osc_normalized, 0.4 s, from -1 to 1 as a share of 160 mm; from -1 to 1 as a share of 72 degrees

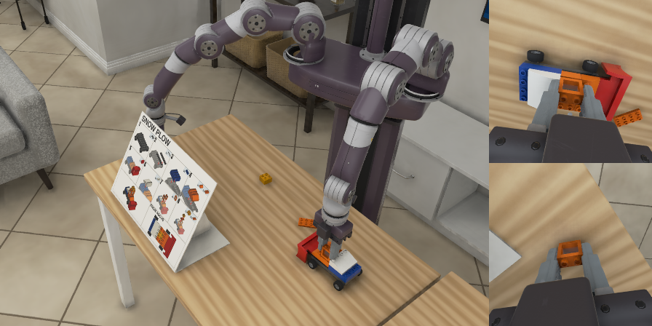R 343 -591 33, 0 0 -100, -76 -65 0, 31. L 494 136 95, 1 0 -100, -30 -95 0, 31. Base. Camera 1410 420 1159, -66 -40 -63, -53 85 1

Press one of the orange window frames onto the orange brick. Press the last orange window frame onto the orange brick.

[0.000, 0.000, 0.000, 0.000, 0.000, 0.000, 0.59, -0.007, 0.001, -0.024, 0.000, 0.007, 0.000, 0.59, 0.000, 0.000, 0.000]
